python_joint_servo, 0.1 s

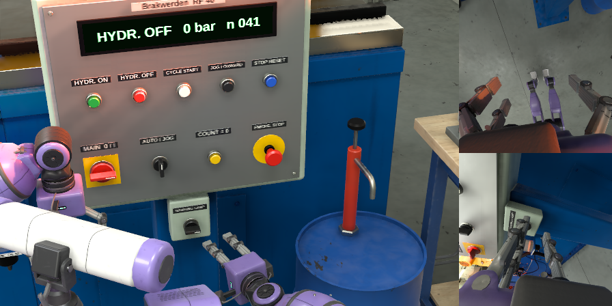R joints 2 74 9 122 140 17 13, 603 -355 894, 96 23 -12, -10 -11 -99, 36. L joints 119 47 -47 110 102 -115 92, 488 -10 1048, 0 0 -100, 0 -100 0, 128. Torso joints 324. Camera -824 -76 2033, 84 -18 -51, -22 -98 -2
right.servo_j([0.038, 1.296, 0.154, 2.132, 2.443, 0.291, 0.232])
right.gripper.move(0.036)
left.servo_j([2.072, 0.825, -0.821, 1.917, 1.781, -2.010, 1.608])
left.gripper.move(0.128)
torso.move(0.324)

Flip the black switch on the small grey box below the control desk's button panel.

right.servo_j([0.220, 1.232, -0.045, 2.182, 2.466, 0.559, 0.161])
left.servo_j([2.071, 0.826, -0.821, 1.917, 1.781, -2.009, 1.607])
